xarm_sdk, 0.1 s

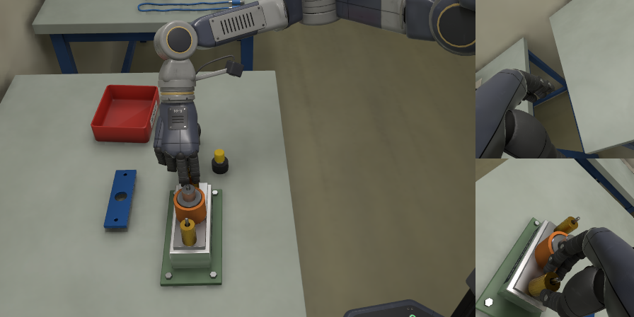R 524 -247 118, 0 -1 -100, 15 99 -1, 16, tips 15 31 124, 24 62 125, 6 62 124, -9 40 60, -21 40 54. L 412 301 277, 0 0 -100, -100 0 0, 96, tips 15 12 123, 21 -106 124, 4 -106 125, -13 -107 122, -28 -104 102. Base. Camera 540 358 760, -12 -69 -71, -98 18 -1
right.set_servo_cartesian([524.2, -246.6, 117.9, -179.5, 0.2, 171.5])
right.set_gripper_position(144)
right.move_thumb(14.8, 30.7, 124.4)
right.move_index(23.8, 61.9, 125.2)
right.move_middle(6.0, 61.9, 124.1)
right.move_ring(-9.4, 40.0, 59.9)
right.move_little(-21.0, 39.6, 54.4)
left.set_servo_cartesian([412.0, 300.9, 277.0, -179.9, 0.0, -90.0])
left.set_gripper_position(850)
left.move_thumb(15.0, 12.0, 123.1)
left.move_index(21.1, -105.7, 124.2)
left.move_middle(4.0, -106.2, 125.3)
left.move_ring(-12.5, -106.9, 121.5)
left.move_little(-28.2, -104.4, 102.2)
base.move(0.0, 0.0, 0.0)

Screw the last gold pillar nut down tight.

right.set_servo_cartesian([525.4, -245.8, 118.0, -180.0, 0.1, 146.5])
right.set_gripper_position(8)
right.move_thumb(18.8, 54.7, 116.4)
right.move_index(21.8, 48.9, 121.2)
right.move_middle(5.7, 54.6, 120.9)
right.move_ring(-9.4, 41.0, 56.9)
right.move_little(-20.7, 39.9, 53.1)
left.set_servo_cartesian([412.6, 301.6, 276.5, -180.0, -0.1, -90.0])
base.move(0.3, 0.1, 0.0)
